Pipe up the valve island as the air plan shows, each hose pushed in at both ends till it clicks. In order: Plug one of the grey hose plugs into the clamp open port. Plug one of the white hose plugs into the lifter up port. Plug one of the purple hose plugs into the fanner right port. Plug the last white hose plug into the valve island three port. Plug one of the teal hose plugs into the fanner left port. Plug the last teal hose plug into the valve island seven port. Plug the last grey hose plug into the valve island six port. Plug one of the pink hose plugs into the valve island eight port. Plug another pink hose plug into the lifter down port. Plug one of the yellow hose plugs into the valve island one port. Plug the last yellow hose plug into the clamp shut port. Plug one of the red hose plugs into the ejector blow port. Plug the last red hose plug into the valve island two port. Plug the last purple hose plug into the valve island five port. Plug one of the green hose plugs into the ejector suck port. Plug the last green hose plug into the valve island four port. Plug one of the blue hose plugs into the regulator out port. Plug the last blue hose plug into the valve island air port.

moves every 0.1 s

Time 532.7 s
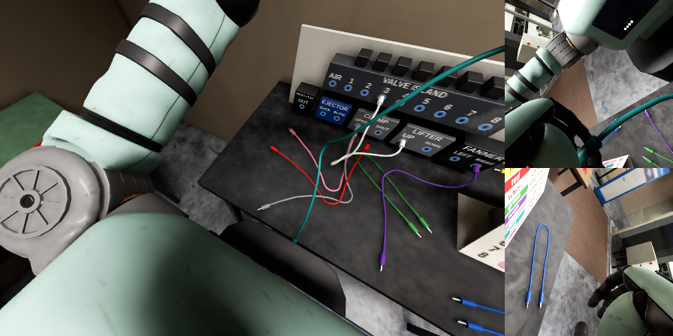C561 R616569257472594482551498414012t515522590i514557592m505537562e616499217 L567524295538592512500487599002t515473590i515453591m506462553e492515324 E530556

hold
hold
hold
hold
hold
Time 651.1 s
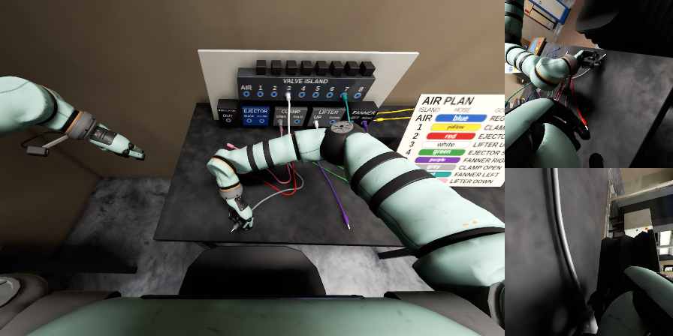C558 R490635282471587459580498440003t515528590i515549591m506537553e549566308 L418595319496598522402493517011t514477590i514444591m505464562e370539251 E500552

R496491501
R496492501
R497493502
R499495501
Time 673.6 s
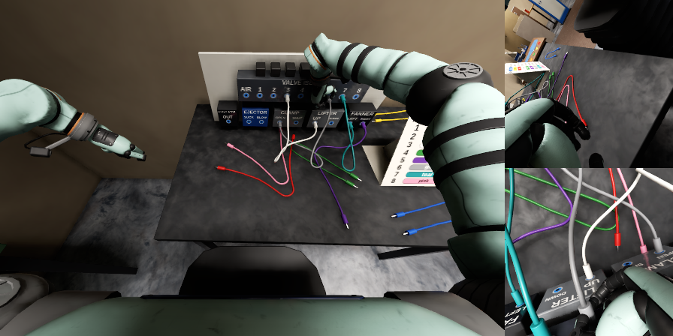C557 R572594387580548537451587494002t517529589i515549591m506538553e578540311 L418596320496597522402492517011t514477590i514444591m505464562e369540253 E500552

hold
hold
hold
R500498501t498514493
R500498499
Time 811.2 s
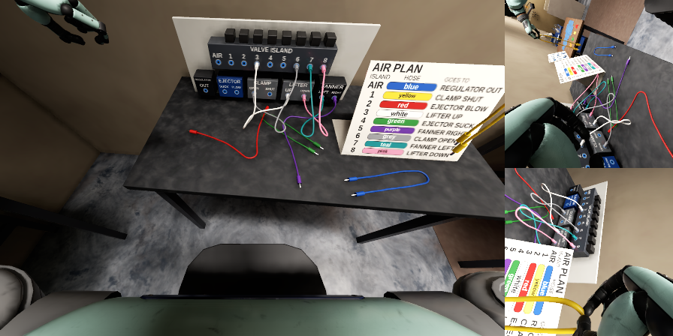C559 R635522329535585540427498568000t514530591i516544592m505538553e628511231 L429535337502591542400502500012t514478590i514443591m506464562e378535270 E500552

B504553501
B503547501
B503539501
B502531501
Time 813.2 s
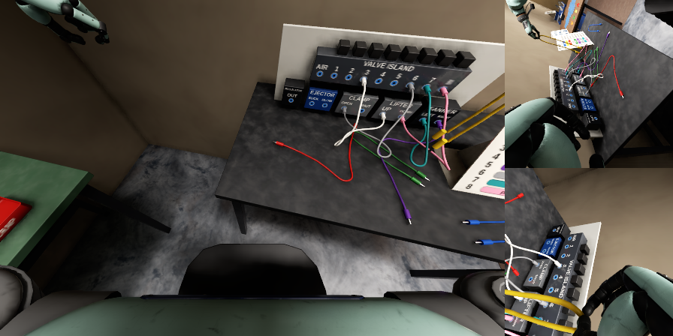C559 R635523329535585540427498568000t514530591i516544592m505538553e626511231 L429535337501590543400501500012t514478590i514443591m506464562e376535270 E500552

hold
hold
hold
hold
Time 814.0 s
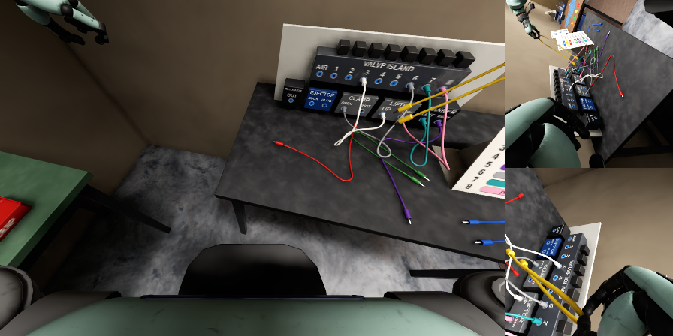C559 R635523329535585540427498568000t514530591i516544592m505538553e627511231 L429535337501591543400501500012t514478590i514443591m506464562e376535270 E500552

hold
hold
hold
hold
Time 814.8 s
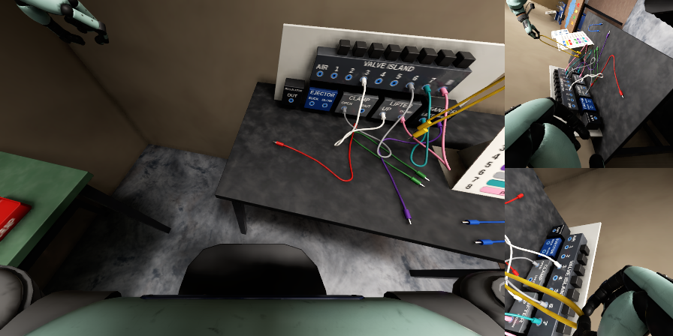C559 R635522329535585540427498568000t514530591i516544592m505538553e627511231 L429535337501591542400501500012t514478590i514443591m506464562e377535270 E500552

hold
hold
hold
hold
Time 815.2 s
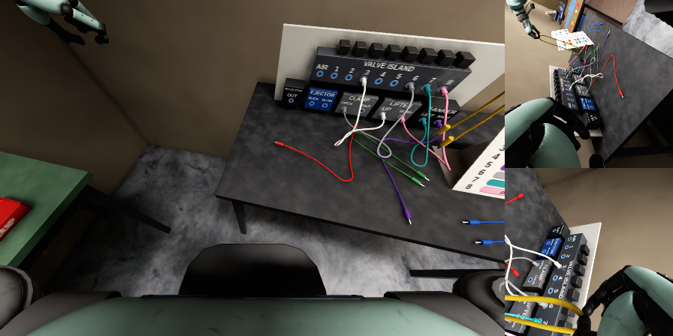C559 R635523329535585540427498568000t514530591i516544592m505538553e627511231 L429535337501591542400501500012t514478590i514443591m506464562e377535270 E500552

hold
hold
hold
hold
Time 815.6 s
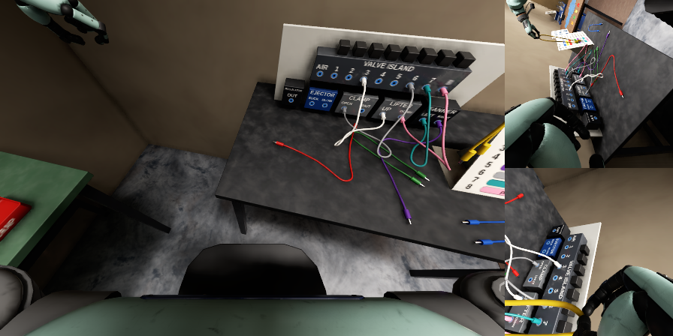C559 R635522329535585540427498568000t514530591i516544592m505538553e627511231 L429535337501591542400501500012t514478590i514443591m506464562e377535270 E500552

hold
hold
hold
hold
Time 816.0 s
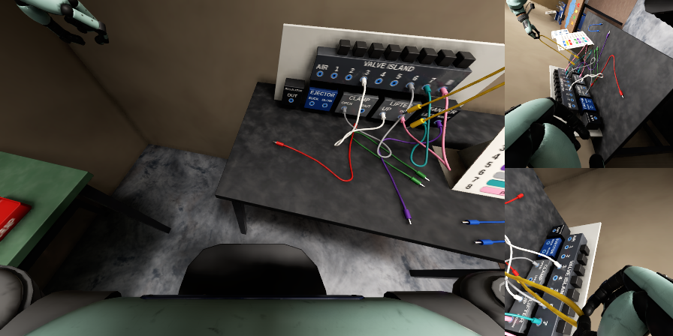C559 R635523329535585540427498568000t514530591i516544592m505538553e627511231 L429535337501591542400501500012t514478590i514443591m506464562e377535270 E500552

hold
hold
hold
hold
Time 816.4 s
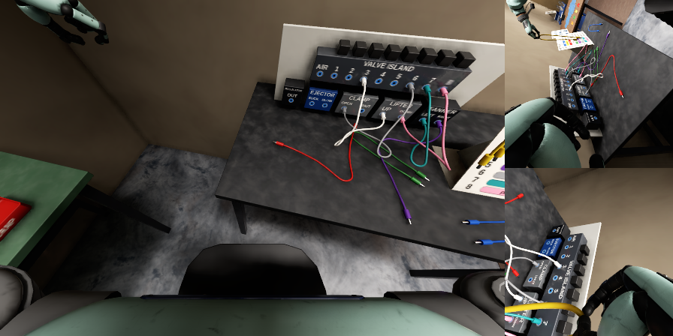C559 R635522329535585540427498568000t514530591i516544592m505538553e627511231 L429535337501591542400501500012t514478590i514443591m506464562e377535270 E500552

hold
hold
hold
hold
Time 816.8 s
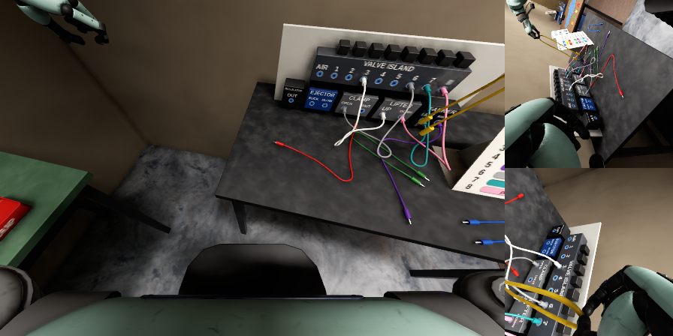C559 R635523329535585540427498568000t514530591i516544592m505538553e627511231 L429535337501591542400501500012t514478590i514443591m506464562e377535270 E500552

hold
Re503505503
hold
R498499499e504507504
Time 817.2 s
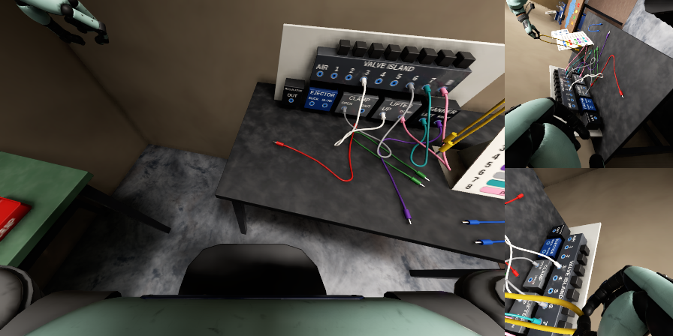C559 R635522329535585540427498568000t514530591i516544592m505538553e628512232 L429535337501591542400501500012t514478590i514443591m506464562e377535270 E500552

R492498500500501500500
R484498502
R476499504499502501500
R470499505499503501500
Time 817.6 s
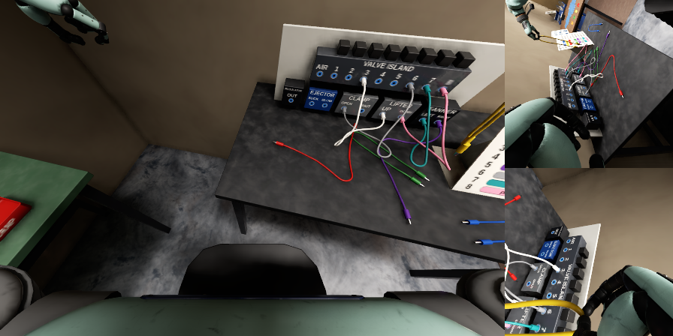C559 R629523331535586538428498570000t514530591i516544592m505538553e629514234 L429535337501591542400501500012t514478590i514443591m506464562e376535270 E500552

R467498505499503501500
R467498505499503502500t501510494
R468499506500503502500t502512493i503489492
R469499507500503501500t502514492i503487491
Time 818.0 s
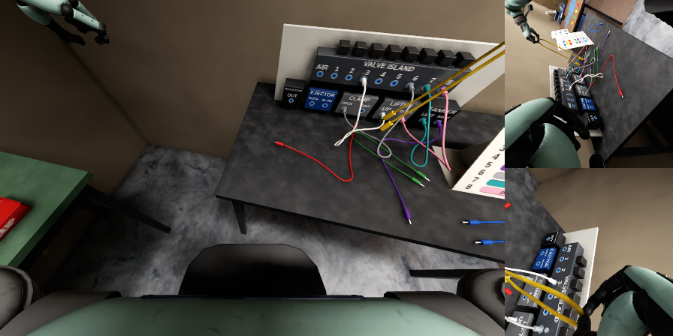C559 R614523334535587535432498574000t514531591i516544592m505538553e632522243 L429535337501591542400501500012t514478590i514443591m506464562e377535270 E500552

R468499506499502501500t502515491i503486490
R467500506499502501500t502514492i503487491
R468500506499503501500t502515491i503486490
R468499506500503502500t502514492i503487491
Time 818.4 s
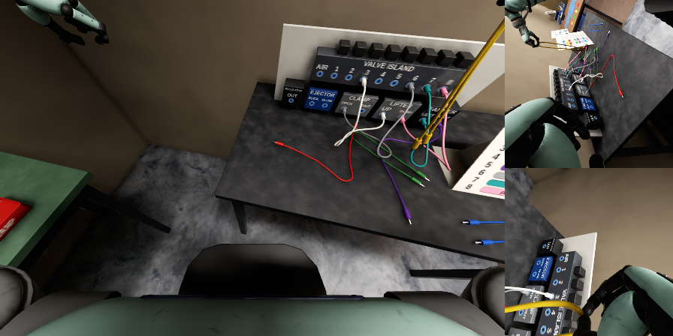C559 R600523337536588532436498577000t514531591i516543592m505538553e630526257 L429535337501591542400501500012t514478590i514443591m506464562e377535270 E500552

R468499506500503502500t502513493i503488492
R468500506499503501500t501509495i502491494
R468500506499503501500
R468500506499503501500
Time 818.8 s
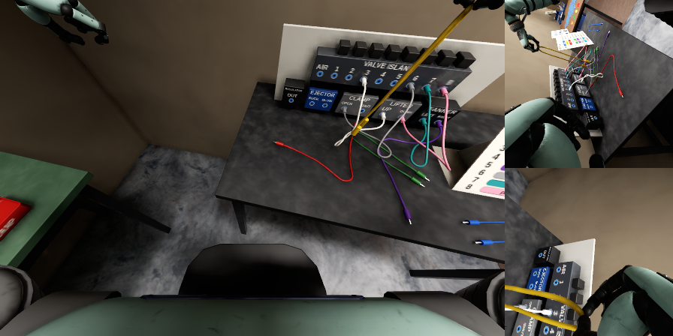C559 R586524340536589529440498580000t514530591i516544592m505538553e626526268 L429535337501591542400501500012t514478590i514443591m506464562e377535270 E500552

R468501506499503502500
R468501506500502502500
R469501506500502501500
R469501506499503501500
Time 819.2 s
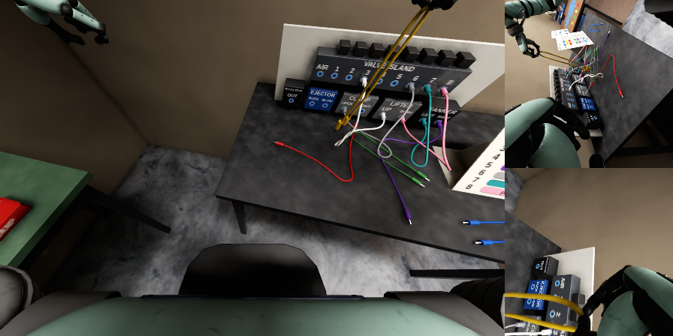C559 R571525343535590527443498582000t514530591i516544592m505538553e619524278 L429535337501591542400501500012t514478590i514443591m506464562e377535270 E500552

R469501506499504502500
R469501507499503502500
R469503508499503501500
R470504509499503501500
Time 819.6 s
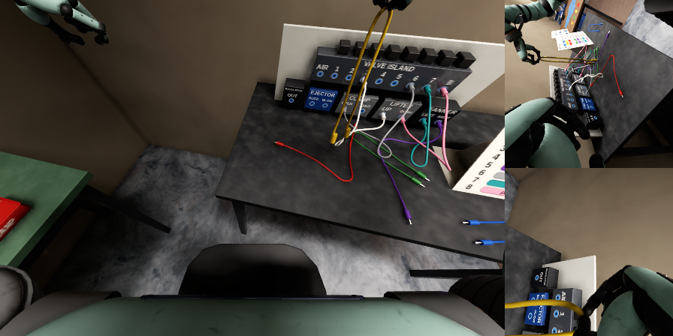C559 R559526346535591523447499585000t514530591i516544592m505538553e610521287 L429535337501591542400501500012t514478590i514443591m506464562e377535270 E500552

R471505511500503501500
R472506512500504501500t501511494i502490493
R473506513499504502500t502513493i503488492e475503519
R474507514499503502500t502515491i503487490e474506519
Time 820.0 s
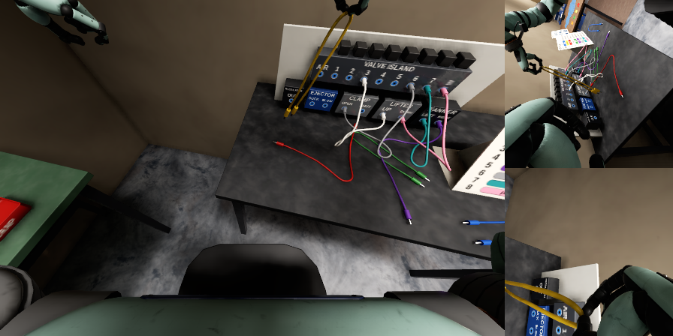C559 R544530353535592518453500588000t514530591i516543592m505538553e599520296 L429535337501591542400501500012t514478590i514443591m506464562e377535269 E500552

R475509515500503501500t502516490i503485489
R476510516500503501500t503518489i504484488
R477509516499503501500t503518488i504484487
R478511516499503501500
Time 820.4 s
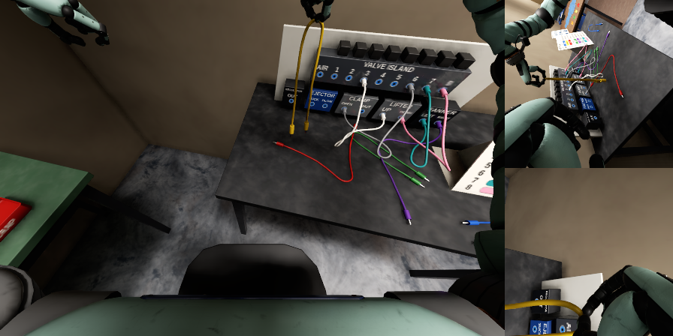C559 R533535360535593514458502591000t514531591i516543592m505538553e587522302 L429535337501591542400501500012t514478590i514443591m506464562e377535269 E500552

R478511517500503501500
R478511517500503501500
R479512518500503502500
R479512518500503502500
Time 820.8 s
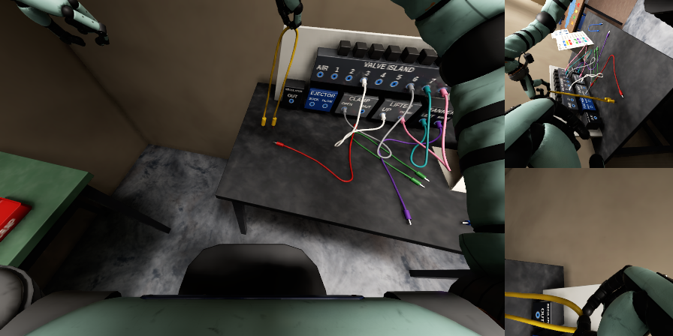C559 R522541368534593511463503593000t514531591i516543592m505538553e575524307 L429535337501591542400501500012t514478590i514443591m506464562e377535269 E500552

R479512519500503501500
R480512519500502501500
R483511516500502501500
R486509514500502501500
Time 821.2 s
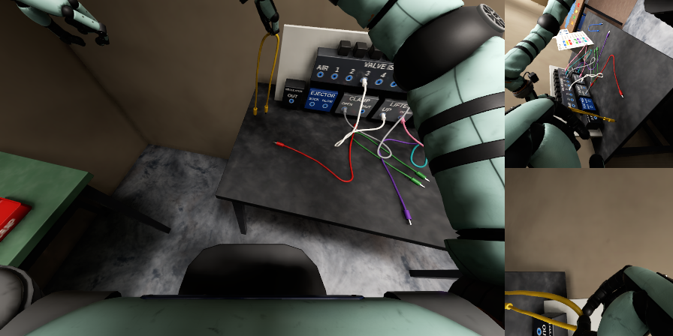C559 R514546376534594508467504594000t514531591i516543592m505538553e561526308 L429535337501591542400501500012t514478590i514443591m506464562e377535269 E500552

R489507511
R493504507501501501500
R498501503
Rt502515491i503487490
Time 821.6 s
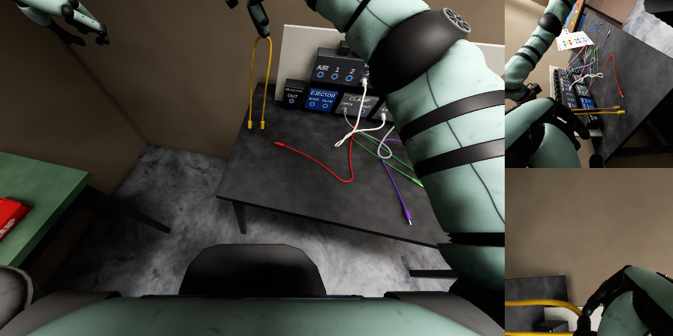C559 R509549381533594507469504595000t514531591i516543592m505538553e554527308 L429535337501591542400501500012t514478590i514443591m506464562e377535269 E500552

Rt501510494i502491494
hold
hold
hold
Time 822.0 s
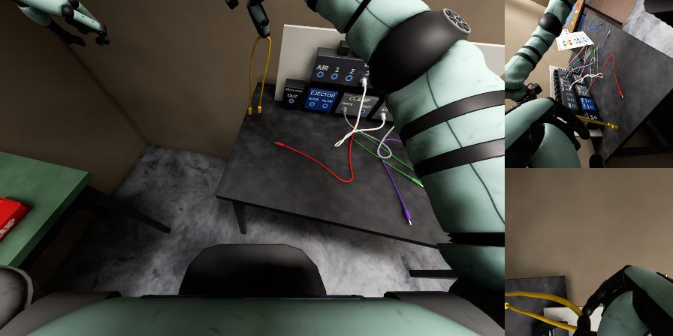C559 R509549381533594507469503595000t514530591i516543592m505538553e554527308 L429535337501591542400501500012t514478590i514443591m506464562e377535269 E500552

R502499498
R503499497
hold
hold
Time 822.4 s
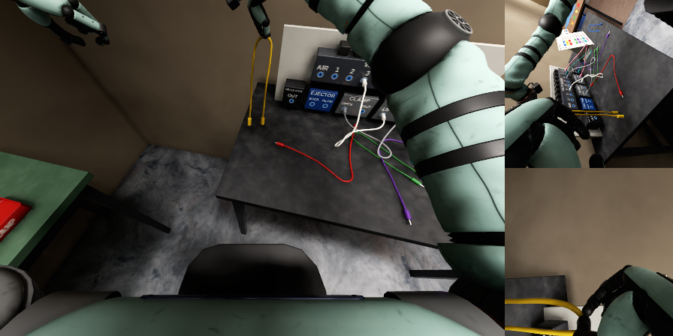C559 R509550381533594508469503595000t514530591i516543592m505538553e555528308 L429535337501591542400501500012t514478590i514443591m506464562e377535269 E500552

hold
hold
hold
hold
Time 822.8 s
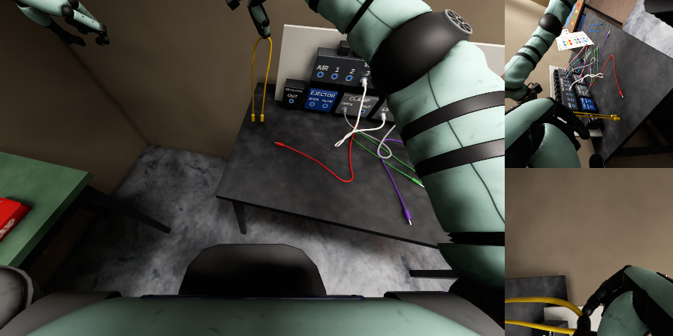C559 R509550381533594507469503595000t514530591i516543592m505538553e555528308 L429535337501591542400501500012t514478590i514443591m506464562e377535269 E500552

hold
R501498499
R499500504502500501500
R497502508505500501500
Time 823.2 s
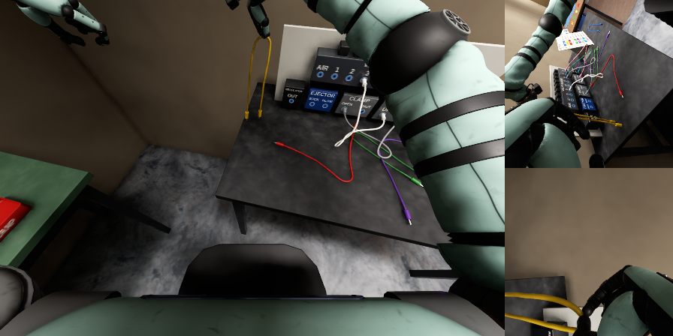C559 R509550382532594509469502595000t514530591i516543592m505538553e554528308 L429535337501591542400501500012t514478590i514443591m506464562e377535269 E500552

R497505510508501502500
R498508509510501503500
R500511505510500504500t501510495
R501513499508500503500
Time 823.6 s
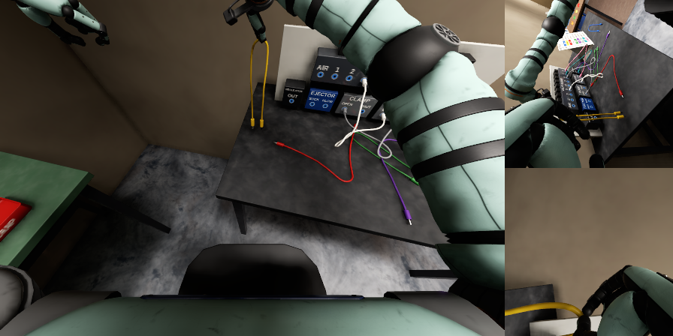C559 R507554387529594521470488595000t514530591i516543592m505538553e557532309 L429535337501591542400501500012t514478590i514443591m506464562e377535269 E500552

R504514490503500502500
R507515482498500501500t501511494
R508515478495500500500t502513493i503489492
R509514477493500500500t502514492i503487491
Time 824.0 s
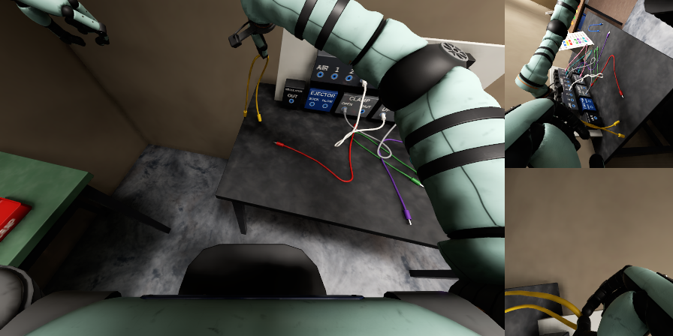C559 R509561381527594521470488595000t514530592i516543592m505538553e565536310 L429535337501591542400501500012t514478590i514443591m506464562e377535269 E500552

R509514477493500499500t502516491i503486490
R509514477493500499500t503517489i504485488
R508514477492500499500t503519488i504484487
R508514477492500499500
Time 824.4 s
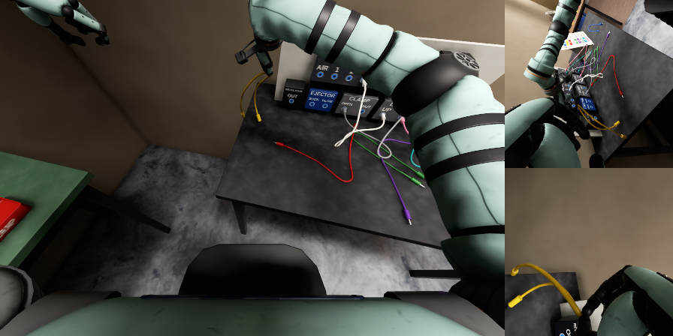C559 R512568370528595512470497595000t514531592i516543592m505538553e572539309 L429535337501591542400501500012t514478590i514443591m506464562e377535269 E500552

R508513477492500499500
R507514477492500499500
R507515478493500499500
R508515478493500499500
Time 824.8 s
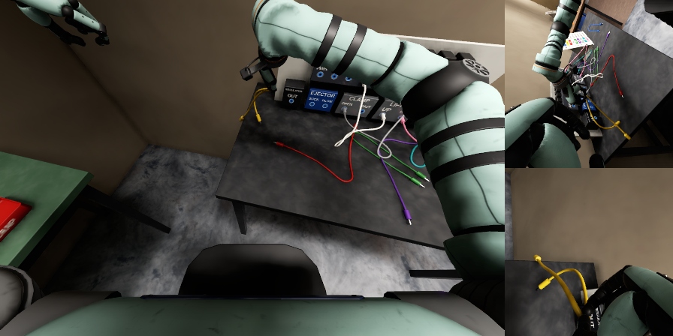C559 R515575361530595502469508595000t514531592i516543592m505538553e577541309 L429535337501591542400501500012t514478590i514443591m506464562e377535269 E500552

R508515478494500499500
R507516478495500499500
R507516478495501499500
R507516478495501499500
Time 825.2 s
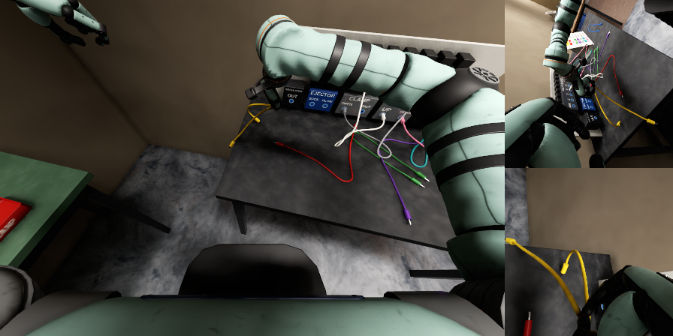C559 R518583351531595495470515594000t514531592i516543592m505538553e581543308 L429535337501591542400501500012t514478590i514443591m506464562e377535269 E500552

R507516479495500500500
R508516480495500500500
R508517479495500499500t503517489i504485488
R507517480496500499500t502513492i503489492
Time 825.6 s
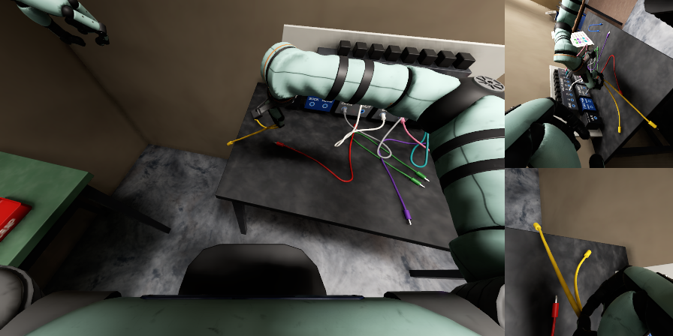C559 R521591342532594488470522593000t514531592i516543592m505538553e586546306 L429535337501591542400501500012t514478590i514443591m506464562e377535269 E500552

R506518481496501500500i503488492
R506519480495501500500t501510494i502491494
R507518480496500499500
R507518481496500499500
